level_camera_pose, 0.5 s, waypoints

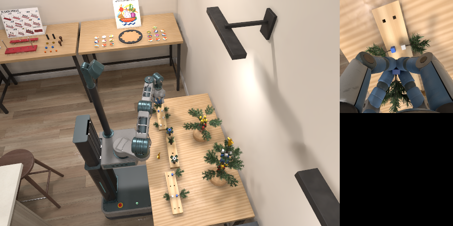R -102 1514 1368, 0 100 1, 59 0 -81, 12, tips 0 -13 156, 12 0 157, 0 18 158, -19 0 158. Base. Camera 1665, -1 77 63, 100 1 0
R474879592500600501559500419012t500500500i500500500m500500500r500500500 B500500500

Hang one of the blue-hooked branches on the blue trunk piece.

R477874582500600500598500478000t499508496i487502492m498481490r520502489
